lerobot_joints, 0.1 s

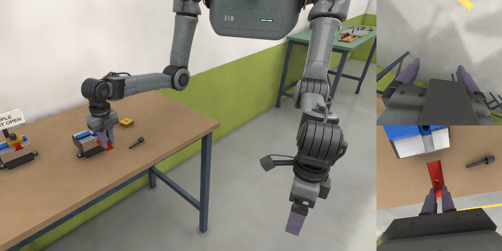R joints 13 1 26 92 -18 -105 -73, 472 -399 99, -1 0 -100, -91 42 1, 17. L joints 30 0 1 75 -2 -105 87, 593 244 145, 0 0 -100, 100 -8 0, 94. Torso joints 578. Base. Camera 1064 158 644, -79 -32 -53, -37 93 -1
{"right_j1.pos": 13.3, "right_j2.pos": 1.1, "right_j3.pos": 25.7, "right_j4.pos": 91.9, "right_j5.pos": -18.5, "right_j6.pos": -105.5, "right_j7.pos": -72.7, "right_grip.pos": 18, "left_j1.pos": 29.9, "left_j2.pos": -0.4, "left_j3.pos": 0.6, "left_j4.pos": 74.8, "left_j5.pos": -2.3, "left_j6.pos": -104.7, "left_j7.pos": 87.1, "left_grip.pos": 100, "t1.pos": 578.1, "forward.pos": 0.0, "left.pos": 0.0, "turn_left.pos": 0.0}

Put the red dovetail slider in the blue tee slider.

{"right_j1.pos": 13.0, "right_j2.pos": 1.4, "right_j3.pos": 27.0, "right_j4.pos": 91.7, "right_j5.pos": -18.9, "right_j6.pos": -104.8, "right_j7.pos": -73.8, "right_grip.pos": 0, "left_j1.pos": 29.9, "left_j2.pos": -0.4, "left_j3.pos": 0.6, "left_j4.pos": 74.8, "left_j5.pos": -2.3, "left_j6.pos": -104.7, "left_j7.pos": 87.1, "left_grip.pos": 100, "t1.pos": 578.1, "forward.pos": -0.1, "left.pos": -0.1, "turn_left.pos": 0.0}
